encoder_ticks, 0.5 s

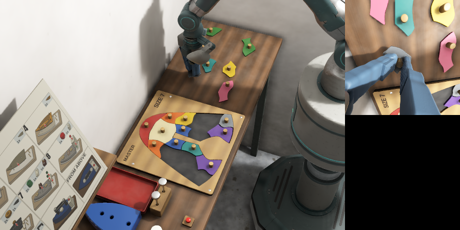R joints -5 38 108 2 36 -61, 541 51 53, -5 1 -100, -91 42 5, 13. Torso joints 173. Camera 76 1197 1336, 28 -56 -78, -92 -39 -5
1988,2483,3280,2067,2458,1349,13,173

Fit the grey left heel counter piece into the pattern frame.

1902,2475,3293,2051,2449,1219,9,173
